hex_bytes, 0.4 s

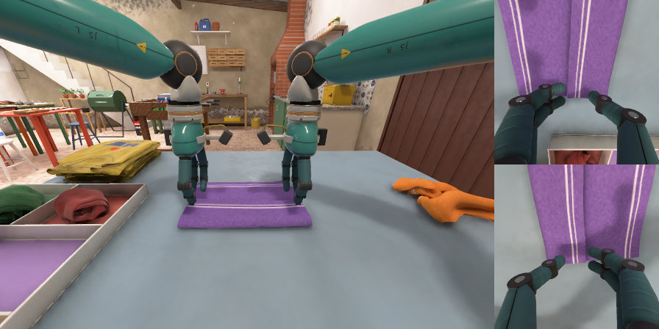R 102 205 323, 0 100 -4, -1 4 100, 34, tips 0 -26 146, 12 25 147, -12 25 147. L -112 205 322, -1 100 -3, 1 -3 -100, 34, tips 0 26 145, 12 -25 147, -12 -25 147. Base. Head 0 24. Camera 252, 0 41 91, 100 0 0

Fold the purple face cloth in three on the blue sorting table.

8028E07047B87FF7FEBB080080080080080080080080080080B74671583B802801BB2800800800800800800800800800800800800800800
